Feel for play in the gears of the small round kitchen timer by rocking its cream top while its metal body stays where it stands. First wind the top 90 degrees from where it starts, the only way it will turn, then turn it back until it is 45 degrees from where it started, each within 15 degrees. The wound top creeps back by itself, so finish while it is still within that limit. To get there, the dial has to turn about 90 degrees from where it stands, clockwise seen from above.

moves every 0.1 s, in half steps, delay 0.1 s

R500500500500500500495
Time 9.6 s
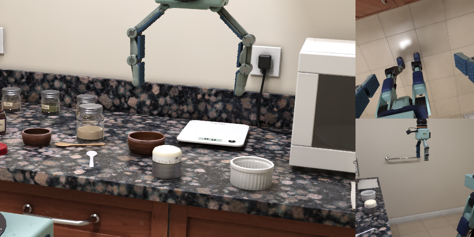C513 R509537462500600500597500475138e453438401

R499500512
R497502528500500500491
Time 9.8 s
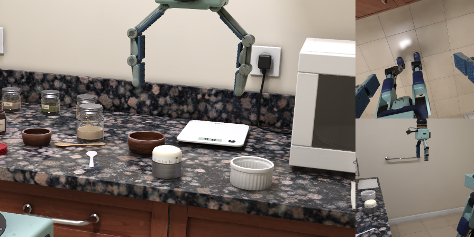C513 R509537463500600500597500475131e453438402

R497506554
R494508582500500500495
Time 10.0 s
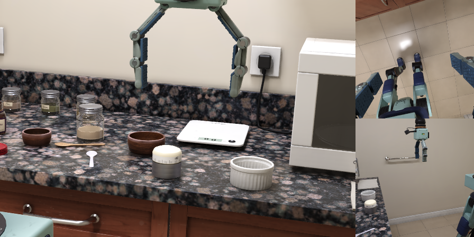C513 R508538468500600500597500475128e455438405

R493510598
R492514601500500500495
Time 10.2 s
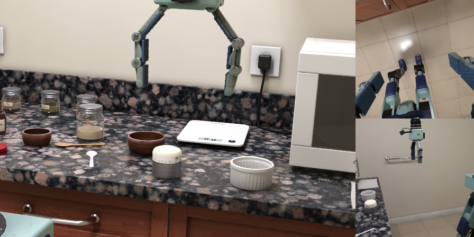C513 R508539478500600499597500475123e459440412

R493516598
R493518598502500499495
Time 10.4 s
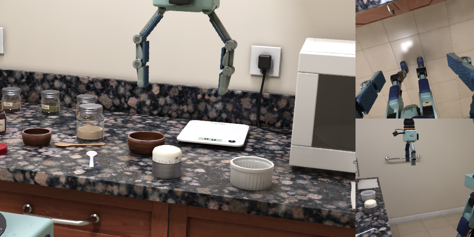C513 R507540489500600499597500475119e463444419

R493520598
R490524597502500499495
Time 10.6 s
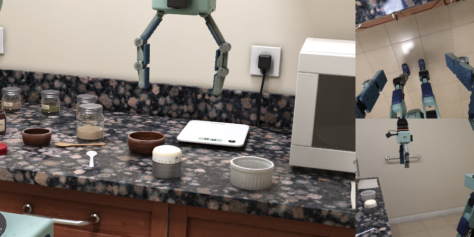C513 R506543500500600499597500475114e466447427

R491526595
R493528594504500498495
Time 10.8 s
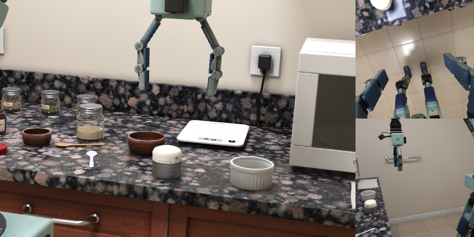C513 R505546513500600499597500475107e469453435

R492534592
R490540593503500501495
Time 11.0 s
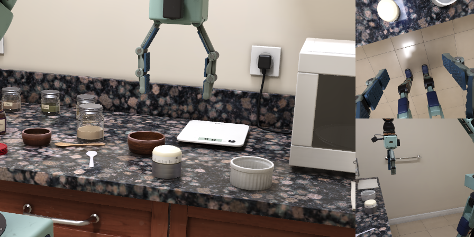C513 R504549520500600499597499475104e470458443

R493546589
R493552585502498499495
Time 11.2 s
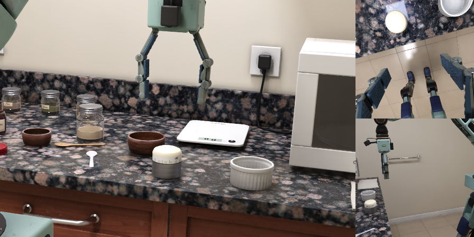C513 R503555533500600499597500475098e472467451

R492560579
R493568571504500498495
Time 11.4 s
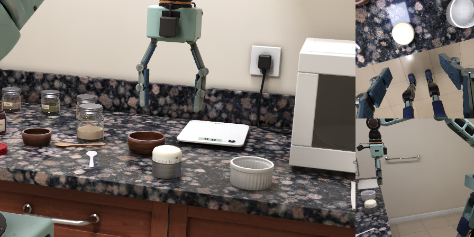C513 R502560539500600499597500475095e473475459

R497568556
R500560538
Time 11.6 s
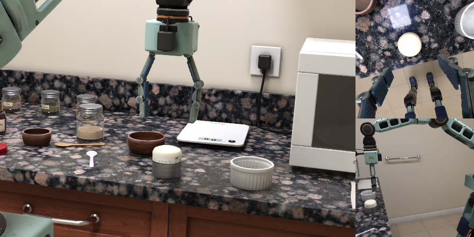C513 R501569546500600499597500475090e473484464

R500546524502500499500
R501530513
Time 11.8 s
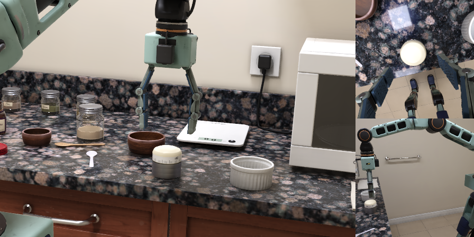C513 R501573548500600499597500475090e473489467

R503516505
hold
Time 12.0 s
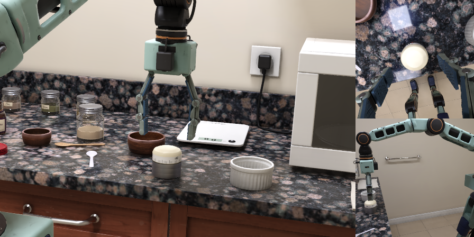C513 R501575549500600499597500475090e473491468

hold
R500500500500500500496
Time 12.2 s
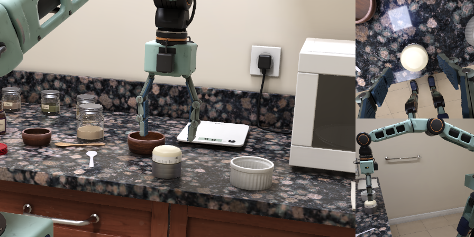C513 R501575549500600500597500475090e473490468

R501512502
R502526504500500500493
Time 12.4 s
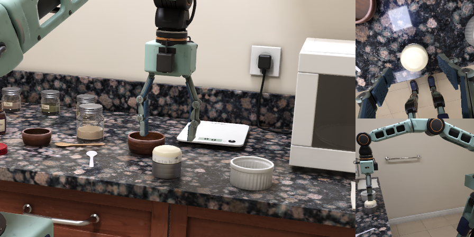C513 R501577549500600500597500475084e473491468

R502536504
R502540504
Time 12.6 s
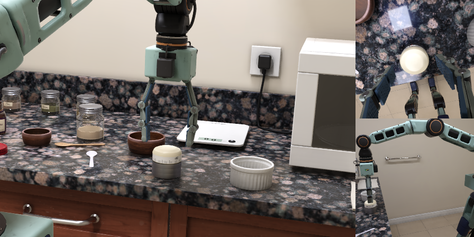C513 R502581549500600500597500475082e474493469

R501534502
R501522502
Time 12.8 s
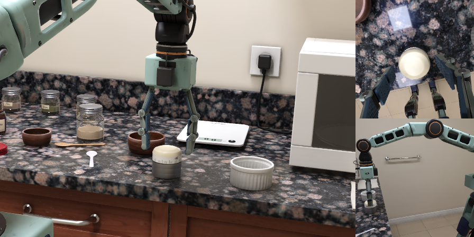C513 R502584550500600499597500475082e474495469

R500510500
hold
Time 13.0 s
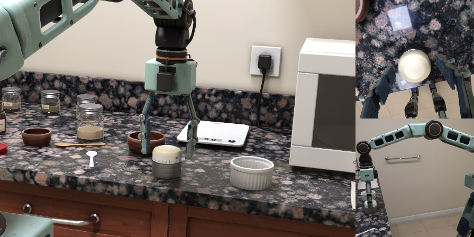C513 R502585550500600500597500475082e474496470

hold
R500500500500500500468
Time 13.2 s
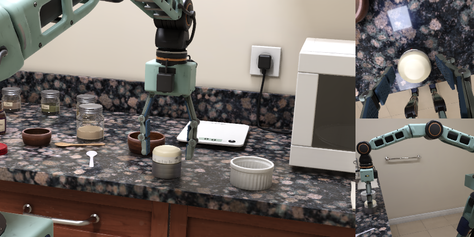C513 R502585550500600500597500475082e474495470

hold
hold
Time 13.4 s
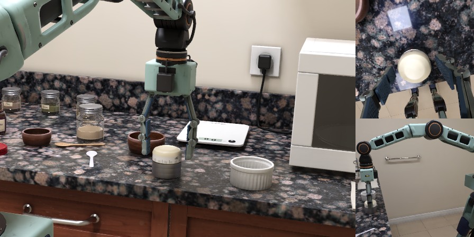C513 R502585550500600500597500475066e474496470

hold
hold
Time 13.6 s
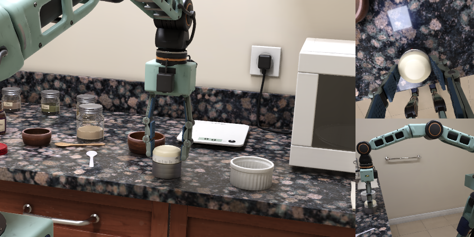C513 R502585550500600500597500475061e474496470

hold
hold
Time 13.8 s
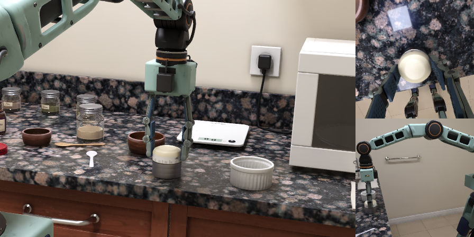C513 R502585550500600500597500475060e474496470

R500508500
R500516500
R500518500
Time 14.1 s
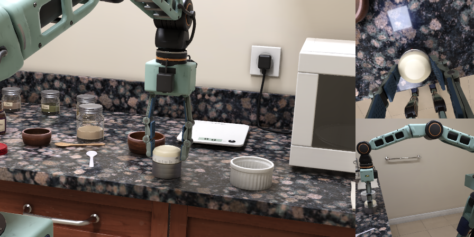C513 R502585550500600500597500475060e474496470

hold
hold
R500518500500516500500
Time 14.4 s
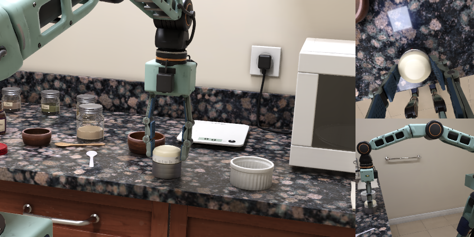C513 R502585550500600500597500475060e474496470

R500518500500534500500
R500518500500554500500
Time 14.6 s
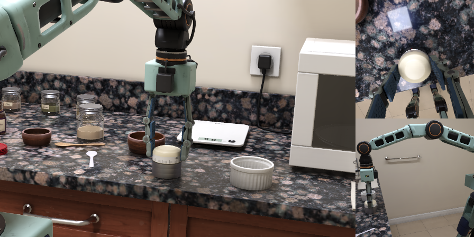C513 R502585550501600500594500467060e474495470

R500518500498572501500
R500518500498586501500
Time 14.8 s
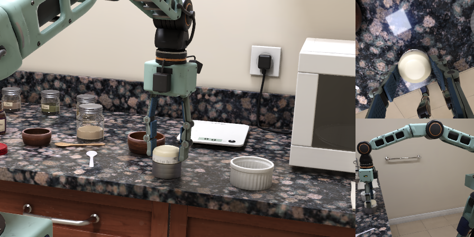C513 R501585550501600500585500447060e473496470

R502518499500594500500
R502518499500596500500
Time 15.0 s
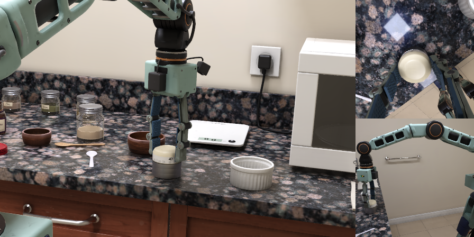C513 R501585550500600500563500422060e471495471

R502518499500596500500
R502518499498588501500
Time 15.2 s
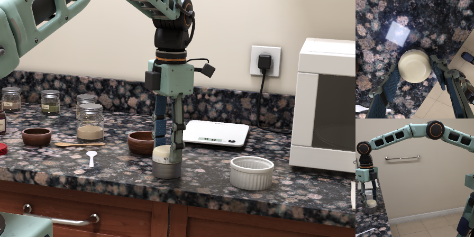C513 R501585550501600500531500405060e470495471

R502518499500578500500
R502518499500558500500
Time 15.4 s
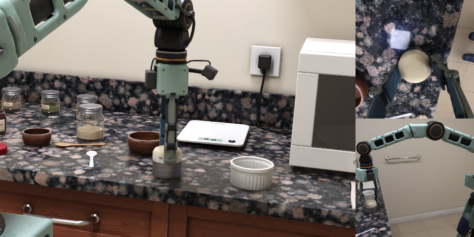C513 R501585550500600500500500400060e469496472

R502518499500540500500
R502518499500522500500
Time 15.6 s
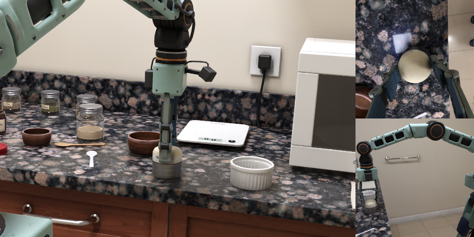C513 R501585550500600500481500402060e468496472

R502518499500504500500
R502518499500486500500
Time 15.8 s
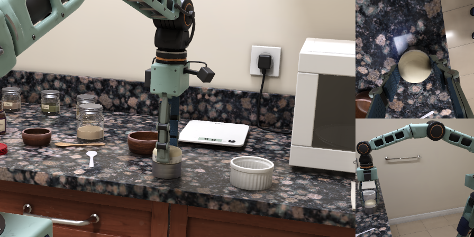C513 R501585550500600500475500403060e468496472

R502518499500468500500
R502518499500450500500
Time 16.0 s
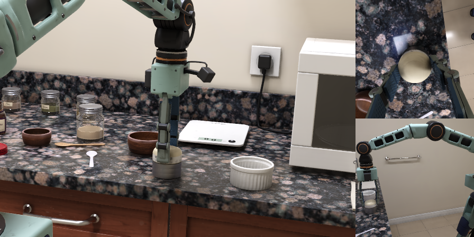C513 R501585550500600500483500401060e469496472

R502518499500436500500
R502518499500436500500
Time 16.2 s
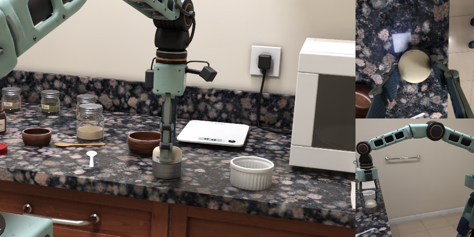C513 R501585550500600500503500400060e469496471

R502518499500440500500
R502518499500454500500
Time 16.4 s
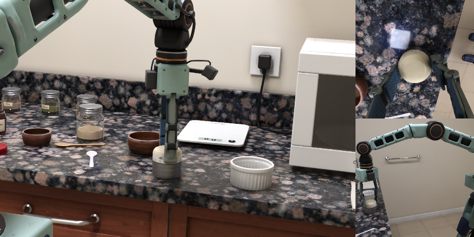C513 R501585550500600500527500404060e470495471

R502518499498470501500
hold
